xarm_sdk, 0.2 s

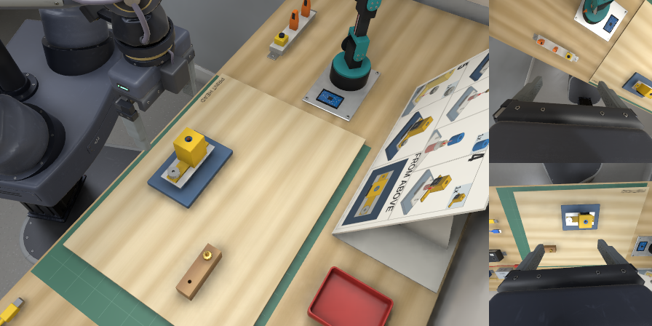R 407 -170 993, 0 0 -100, 32 95 0, 106. L 512 252 1021, 0 0 -100, 0 -100 0, 110. Base. Camera 604 -531 1459, -12 53 -84, 98 19 -2
right.set_servo_cartesian([406.8, -169.9, 993.4, -179.9, -0.2, 161.1])
right.set_gripper_position(820)
left.set_servo_cartesian([512.4, 252.4, 1021.1, 180.0, 0.1, 0.0])
left.set_gripper_position(850)
base.move(0.0, 0.0, 0.0)

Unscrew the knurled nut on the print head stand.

right.set_servo_cartesian([402.6, -168.6, 973.8, -179.8, -0.2, 136.6])
right.set_gripper_position(511)
left.set_servo_cartesian([512.3, 252.5, 1021.1, 180.0, 0.1, 0.0])
